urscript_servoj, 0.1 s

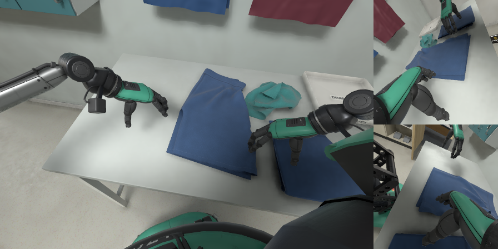R joints 63 124 -90 136 119 -41 -50, 219 -344 80, -23 7 -97, 71 69 -12, 96, tips 15 -11 123, 21 104 125, 4 106 126, -13 106 122, -27 100 105. L joints 78 34 -81 98 93 -57 -27, 442 -31 107, -5 -2 -100, -8 100 -1, 96, tips 15 10 123, 21 -104 125, 4 -106 125, -13 -103 122, -27 -102 103. Torso joints 263. Base. Head -20 49. Camera 117 -27 507, 54 -23 -81, -34 -94 4
servoj([1.1064, 2.1565, -1.5762, 2.3714, 2.0702, -0.7220, -0.8660]) # right
rq_move(0) # right
set_thumb([0.015, -0.011, 0.123]) # right
set_index([0.021, 0.104, 0.125]) # right
set_middle([0.004, 0.106, 0.126]) # right
set_ring([-0.013, 0.106, 0.122]) # right
set_little([-0.027, 0.100, 0.105]) # right
servoj([1.3536, 0.5883, -1.4203, 1.7191, 1.6270, -0.9929, -0.4657]) # left
rq_move(0) # left
set_thumb([0.015, 0.010, 0.123]) # left
set_index([0.021, -0.104, 0.125]) # left
set_middle([0.004, -0.106, 0.125]) # left
set_ring([-0.013, -0.103, 0.122]) # left
set_little([-0.027, -0.102, 0.103]) # left
set_torso([0.263])
set_base([0.000, 0.000, 0.0000])
set_head([-0.3508, 0.8506])

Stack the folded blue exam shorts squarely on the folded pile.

servoj([1.1179, 2.1898, -1.5547, 2.3830, 2.0859, -0.6505, -0.7664]) # right
set_thumb([0.015, -0.012, 0.123]) # right
set_index([0.021, 0.105, 0.124]) # right
set_middle([0.004, 0.106, 0.125]) # right
set_ring([-0.013, 0.107, 0.122]) # right
set_little([-0.028, 0.105, 0.102]) # right
servoj([1.3630, 0.5229, -1.4278, 1.6592, 1.5818, -0.9707, -0.3562]) # left
rq_move(2) # left
set_thumb([0.015, 0.012, 0.123]) # left
set_index([0.021, -0.106, 0.125]) # left
set_middle([0.004, -0.107, 0.126]) # left
set_ring([-0.013, -0.107, 0.122]) # left
set_little([-0.028, -0.104, 0.102]) # left
set_base([0.000, 0.000, 0.0002])
